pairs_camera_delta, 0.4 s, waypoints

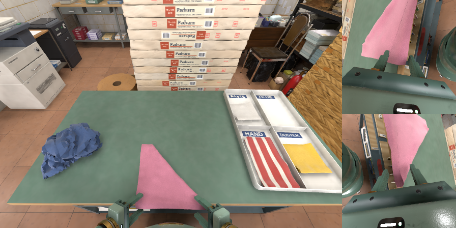R 101 350 522, -50 -5 87, 0 -100 -5, 58. L -122 346 537, 50 -4 87, 0 100 5, 52. Base. Head 0 48. Camera 1455, 0 -67 -74

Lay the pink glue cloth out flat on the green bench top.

R: position x=-1 y=-5 z=+10 | L: position x=+0 y=+0 z=+0 | base forward=+0 left=+0 turn_left=+0.0 | head pan=-0.1 tilt=+0.0
